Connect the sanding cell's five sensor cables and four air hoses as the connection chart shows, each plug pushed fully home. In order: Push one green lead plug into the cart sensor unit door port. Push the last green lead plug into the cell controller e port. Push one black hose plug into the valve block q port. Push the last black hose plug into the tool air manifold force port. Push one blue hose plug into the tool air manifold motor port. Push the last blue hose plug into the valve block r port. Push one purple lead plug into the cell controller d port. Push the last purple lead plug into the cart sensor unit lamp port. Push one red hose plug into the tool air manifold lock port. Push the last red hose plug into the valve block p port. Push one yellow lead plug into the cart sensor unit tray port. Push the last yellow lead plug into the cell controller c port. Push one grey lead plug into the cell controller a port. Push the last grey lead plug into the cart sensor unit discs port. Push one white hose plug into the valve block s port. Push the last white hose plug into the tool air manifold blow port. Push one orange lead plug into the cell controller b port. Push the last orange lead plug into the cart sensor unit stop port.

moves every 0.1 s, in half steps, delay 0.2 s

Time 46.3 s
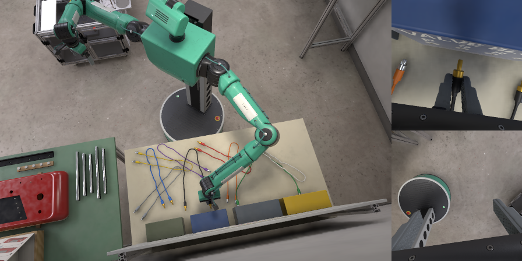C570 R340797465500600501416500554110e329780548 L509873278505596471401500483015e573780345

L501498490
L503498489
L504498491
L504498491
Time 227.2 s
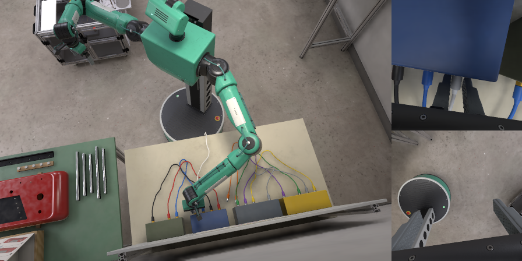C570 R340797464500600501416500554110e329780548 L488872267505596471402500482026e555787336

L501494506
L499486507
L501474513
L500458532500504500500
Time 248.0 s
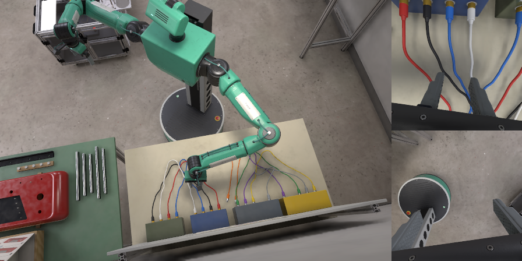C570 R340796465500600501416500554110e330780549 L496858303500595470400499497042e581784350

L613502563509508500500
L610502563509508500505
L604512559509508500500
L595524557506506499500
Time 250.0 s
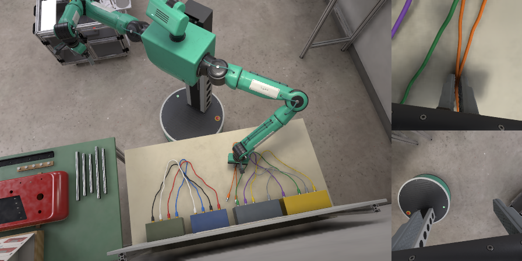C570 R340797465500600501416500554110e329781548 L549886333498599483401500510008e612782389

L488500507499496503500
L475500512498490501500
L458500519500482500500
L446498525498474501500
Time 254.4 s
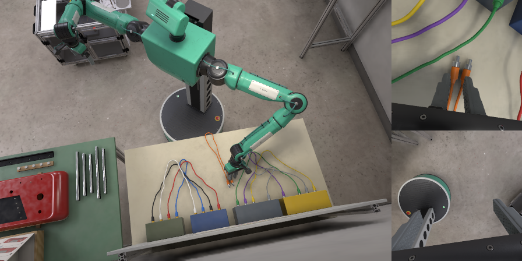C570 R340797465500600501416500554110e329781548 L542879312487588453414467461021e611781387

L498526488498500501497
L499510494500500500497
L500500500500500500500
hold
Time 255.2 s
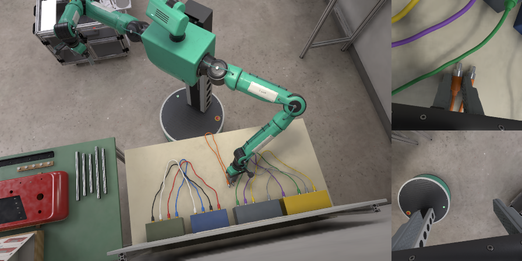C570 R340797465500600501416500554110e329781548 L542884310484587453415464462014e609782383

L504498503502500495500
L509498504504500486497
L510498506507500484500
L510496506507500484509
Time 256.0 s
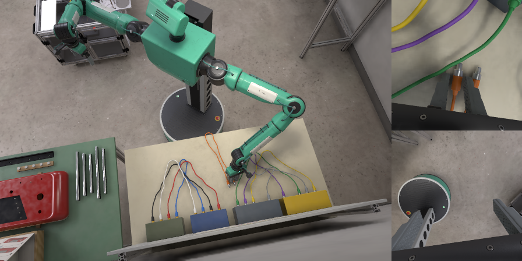C570 R340797465500600501416500554110e329781548 L544884311494590457411476460023e608783381

L499500503507500487500
L497504504511500478500
L496506505512500475500
L498506505510500476500
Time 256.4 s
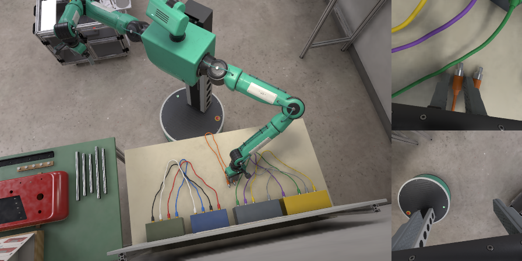C570 R340797465500600501416500554110e329781548 L544885311503592461410486460023e606784378

L500504504506500483500
L500500504504500491500
hold
hold
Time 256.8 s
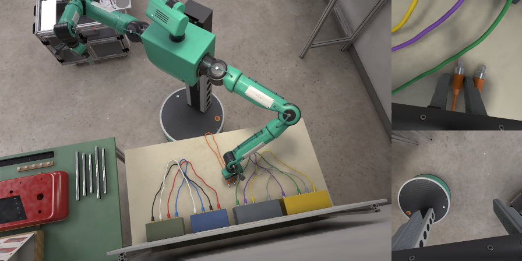C570 R340797465500600501416500554110e329781548 L544886311515593466409500459023e602785372

L500500500
L500500500500500500477
hold
hold
hold
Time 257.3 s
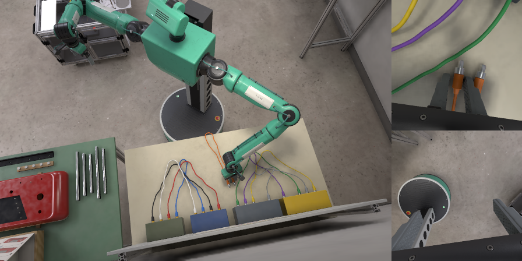C570 R340797465500600501416500554110e329781548 L544886311515593466409500459014e602785372

L498492505
L497482511
L494464519
L490446528
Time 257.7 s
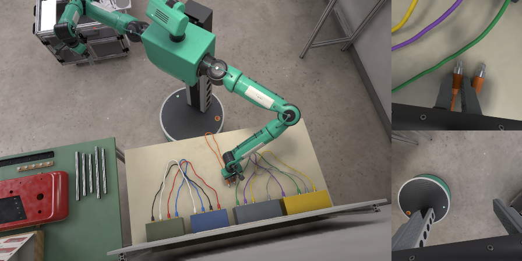C570 R340797465500600501416500554110e329781548 L543884312515593466409500459013e603785373

L499430523498504501500
L519420506500510500500
L544420485500514500500e535490559
L564430471500514500500e530496563
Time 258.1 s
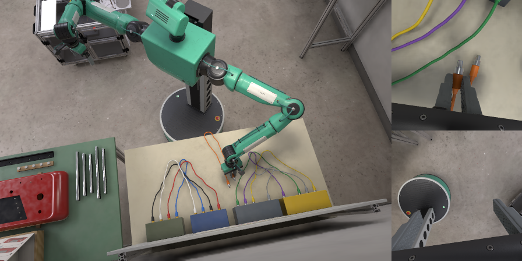C570 R340797465500600501416500554110e329781548 L544870316514593465407500463013e608782381

L580454463500514500500e526498556
L588480456499514498500
L589498453497514499500
L582512455498514501500
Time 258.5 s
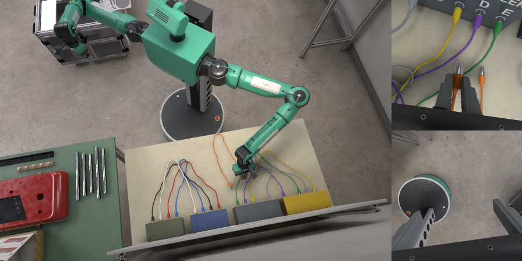C570 R340796465500600501416500554110e329781548 L560860308510593464404500473013e614781393

L568524453500512500500
L551534451499508498500
L534540454
L520540462
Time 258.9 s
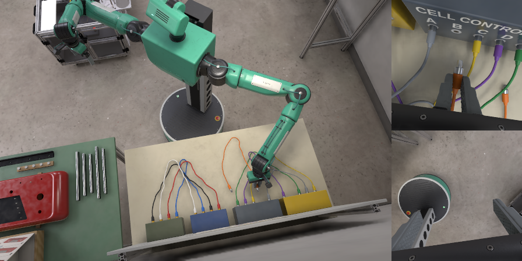C570 R340796465500600501416500554110e329781548 L575865297506593464402500482013e614780393

L510532472
L504520486
L502508495
hold
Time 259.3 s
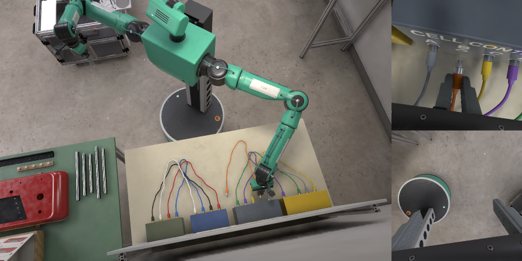C570 R340797464500600501416500554110e329781548 L578873290506593463402500482013e611781386

L499498503500502500500
L499498503
hold
hold
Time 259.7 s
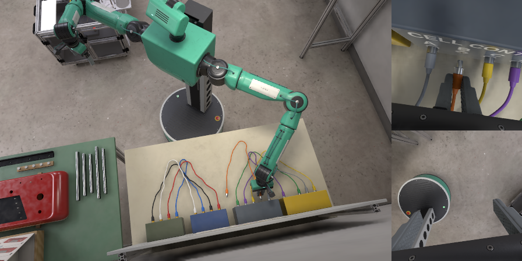C570 R340797465500600501416500554110e329781548 L578873290506593463401500483013e611782386

L502498499
L502498495
L501498490
L502498492497498499500
L502498495
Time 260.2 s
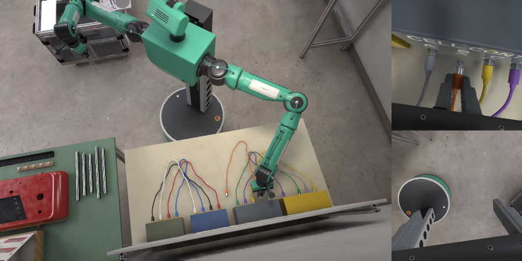C570 R340796465500600501416500554110e329781548 L578873288506593463401500483013e610782384

L502498495500500500500
L502498492
L503498489
L503498489
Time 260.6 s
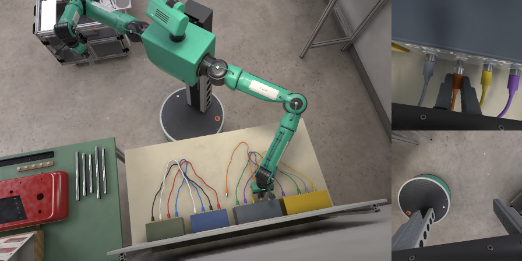C570 R340796465500600501416500554110e329781548 L579873286507593463402500483013e609782383

L502498487
L504498486
L505498484
L506500481
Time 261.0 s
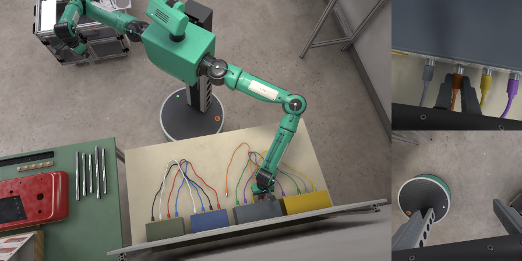C570 R340797465500600500416500554110e329781548 L579873285506593464402500483013e608782382

L505500479
hold
L505500484
hold
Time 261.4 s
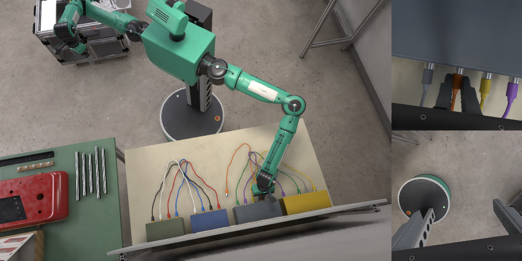C570 R340797465500600500416500554110e329781548 L579873284507593464402500483013e608783381

hold
L502498492
L502498499496500500513
L500498500
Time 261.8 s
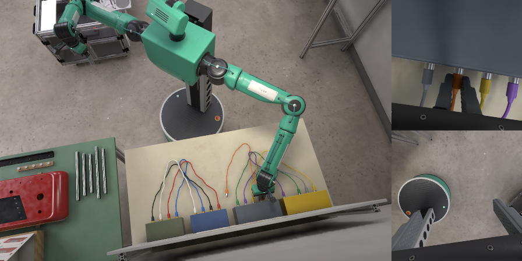C570 R340797465500600500416500554110e329781548 L579873284507593464402500483013e608783381

hold
L500496504
L501494506
L499486507
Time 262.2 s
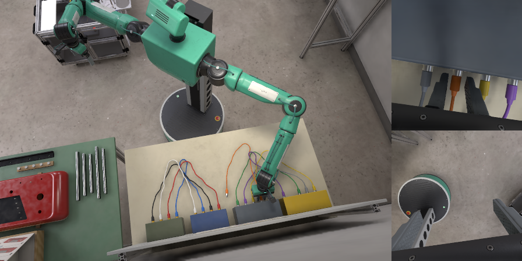C570 R340797464500600501416500554110e329781548 L579873283506593463401500483026e608782381

L497476511
L492462523e514500526
Re499502498 L483454535e518502536
L458462548497506499500
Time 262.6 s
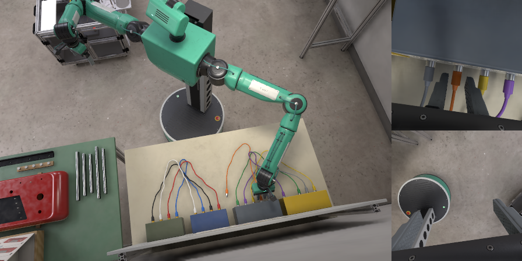C570 R340797464500600501416500554110e329781548 L578868286506593463402500483026e610782385

L431480554495512498503
L410494545495514498500
L398498531496516500500
L395502521496516500500
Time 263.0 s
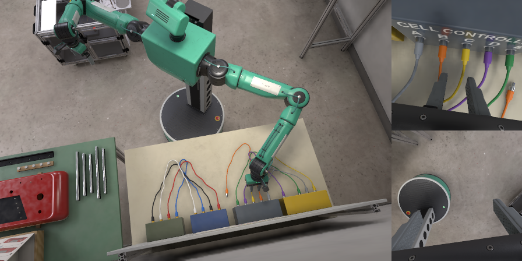C570 R340796465500600501416500554110e329781548 L565863296505591459401500490029e612781390

L400506518496514500503
L407514514496512500500
L422522511496512502500
L445524508
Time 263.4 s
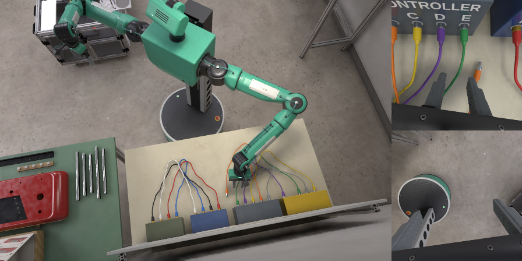C570 R340797465500600501416500554110e329781548 L542865300500590456400500500032e608782381

L468518504
L486510503
hold
hold
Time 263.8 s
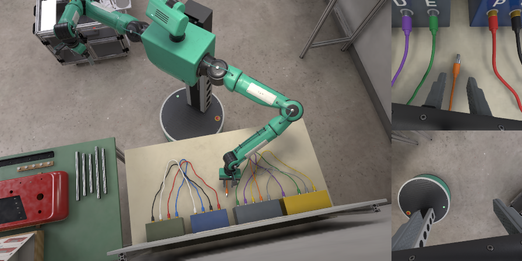C570 R340797465500600501416500554110e329781548 L534869301498589455400500504032e605784375

hold
L500518496500500500494
L499540489502500499491
L500554484504500500500
L502556483504498500500
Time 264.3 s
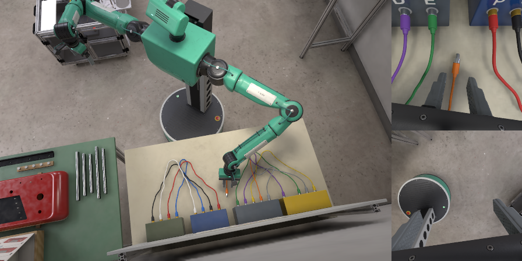C570 R340797465500600501416500554110e329781548 L534872300498590456400500504023e603785373

L501546486
L499532489
L502518495500500500500
L501506497
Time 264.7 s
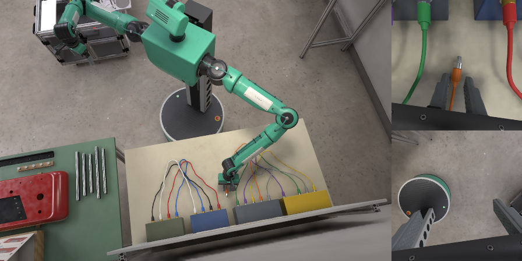C570 R340797465500600501416500554110e329781548 L534884297499591458400500503023e599787367

hold
hold
L501498502500500500477
hold
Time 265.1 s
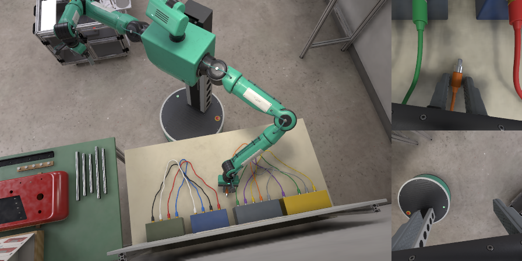C570 R340797465500600501416500554110e329781548 L534886296499591458400500503023e598787366

hold
hold
L501496502
L501486502
L501468502
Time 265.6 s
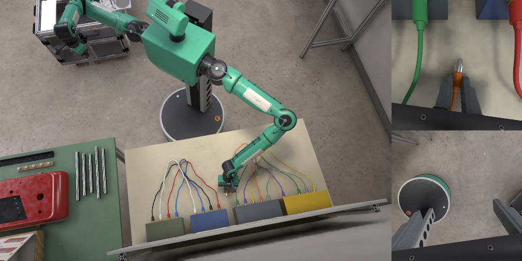C570 R340797465500600501416500554110e329781548 L534885296499591458400500503013e598787367

L511444503
L525424504500498500500
L544414510500496500500
L561412512500494500500e540486565
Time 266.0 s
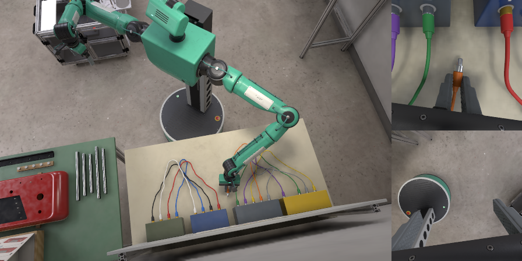C570 R340797465500600501416500554110e329781548 L536874296499591458400500502013e602785372

Re498504496 L576424513500494500500e541494571
L586438514500492500500e539496575
L596460516498492501500e533494573
L605480517499494498500e529494573
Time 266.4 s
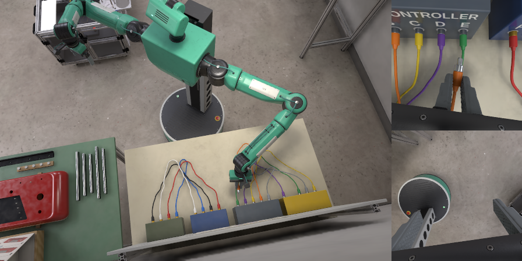C570 R340796465500600501416500554110e329780548 L552858299501591458400500497013e612782388

L608492518499494498500e523496567
Re497508495 L610502517500492500500
L610506517500492500500
L610508517497492499500
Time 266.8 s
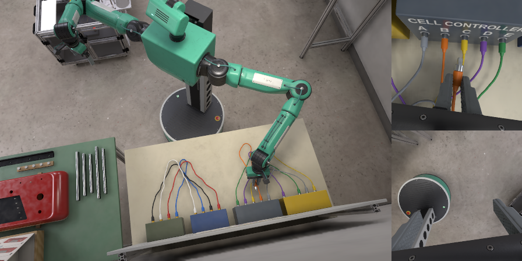C570 R340797465500600501416500554110e329780548 L576856302503591458400500492013e617782403

L607508516497492499500
L604512515500494500500
L598518508500494500500
L589524496499494498500e501508502
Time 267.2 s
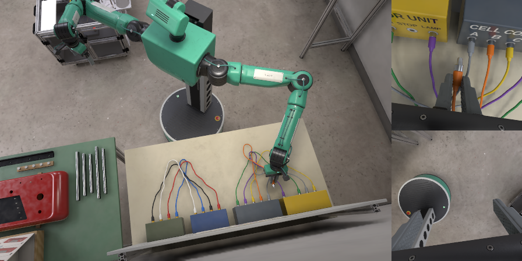C570 R340796465500600501416500554110e329781548 L600858305505590458401500487013e620780414

L579534486499494498500e499512489
L563540477e496512472
L543540474
L525536475
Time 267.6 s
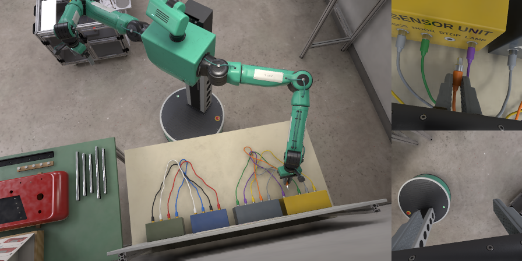C570 R340797465500600501416500554110e329781548 L617866302507590458401500483013e619782411

L511526483
L503516489
L501506497
hold
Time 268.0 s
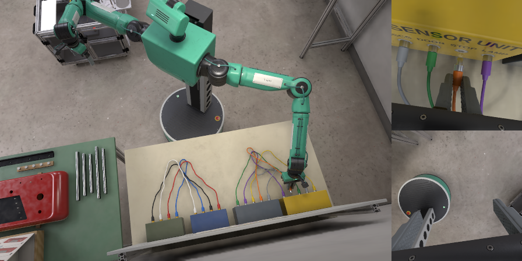C570 R340797465500600501416500554110e329781548 L620873297507590458401500483013e618783404

hold
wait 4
L498496501
hold
hold
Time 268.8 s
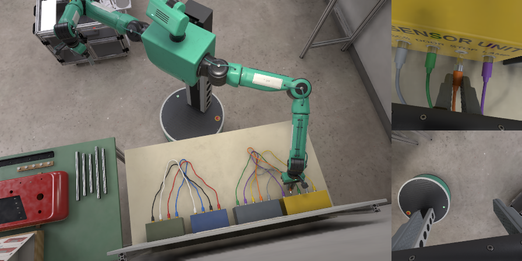C570 R340796465500600501416500554110e329781548 L620873297507590458401500483013e618783404

hold
L500498500
L503498496
L503496494501500502500
L503496496
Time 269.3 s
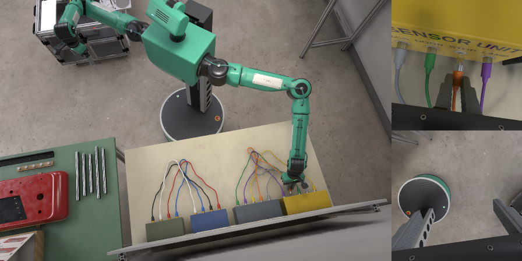C570 R340796465500600501416500554110e329781548 L620873296507590458401500483013e617783404

L503498496
L502498495
L501498490
L501496490
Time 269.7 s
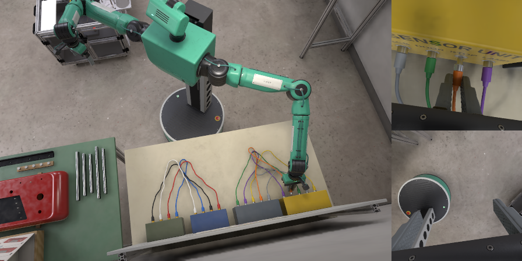C570 R340796465500600501416500554110e329781548 L621873295507591458401499483013e617783402

L503498489
L504498486
L504498486
L505498484
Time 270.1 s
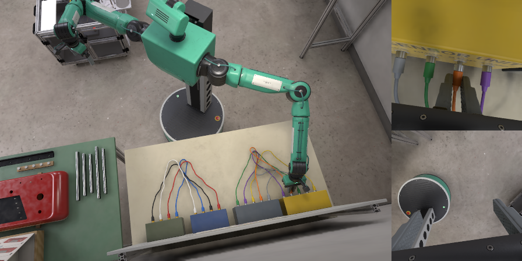C570 R340797465500600501416500554110e329781548 L621873293506591459401499483013e616784400

L505498479
hold
hold
hold
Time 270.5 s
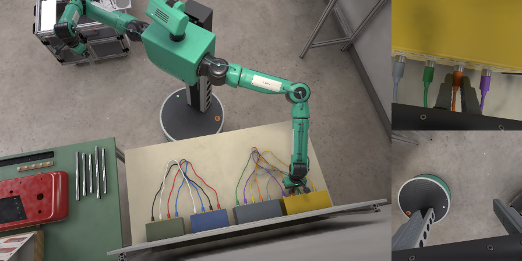C570 R340797465500600500416500554110e329781548 L621872292506591460401499483013e616784398

hold
L502498495
L501496502495500498513
hold
hold
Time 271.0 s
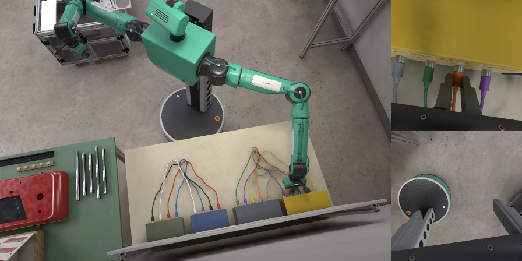C570 R340797465500600501416500554110e329781548 L621872292507591459401500483017e616784399

hold
L500496504500500500500
L500488509
L499476514
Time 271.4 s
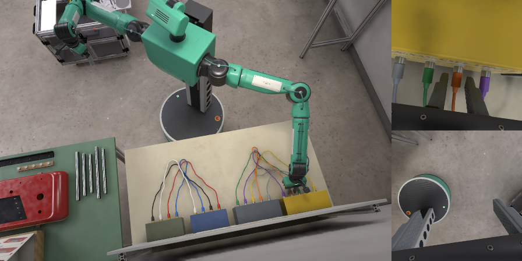C570 R340796465500600501416500554110e329781548 L621872292507590458401500483026e616783399

L496458525
L493446538500500500503e514496554
L490446560e514494570
L485450577500500500512e513486582
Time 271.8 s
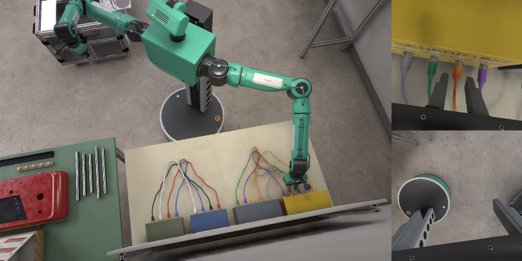C570 R340796465500600501416499554110e329781548 L621864297507590458401500483029e618782407

L486454586e510482588
L484456587500500500513e506488590
Re501496502 L484456587
L485456588501500502514
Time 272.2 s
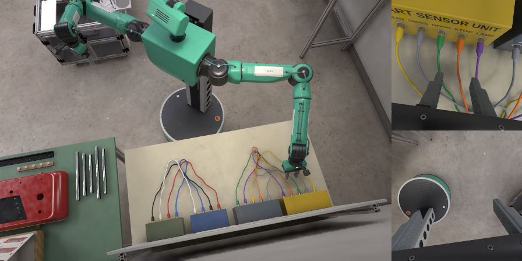C570 R340797465500600501416500554110e329781548 L617854315508590458401500483054e621780427

L485458588
L484456587500500500511
L486458586
L486460583
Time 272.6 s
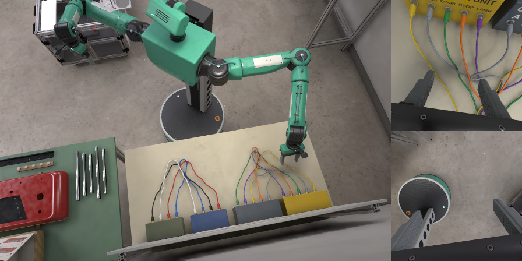C570 R340797465500600501416500554110e329781548 L614844333508590458402500483079e619775447

L489470563
L493480541
L497492520
hold
